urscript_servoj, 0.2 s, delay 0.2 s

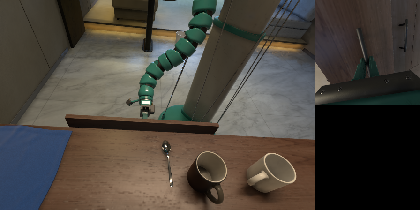R joints 62 -4 -18 14 31 -24 -37, 566 1 91, 66 67 -34, -24 -24 -94, 12. Torso joints 780. Camera 877 277 704, -55 -40 -73, -69 72 12
servoj([1.0904, -0.0784, -0.3128, 0.2407, 0.5427, -0.4160, -0.6397])
rq_move(228)
set_torso([0.780])

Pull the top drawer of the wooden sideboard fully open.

servoj([1.1795, -0.1105, -0.2462, 0.3175, 0.5817, -0.5193, -0.6292])
rq_move(255)
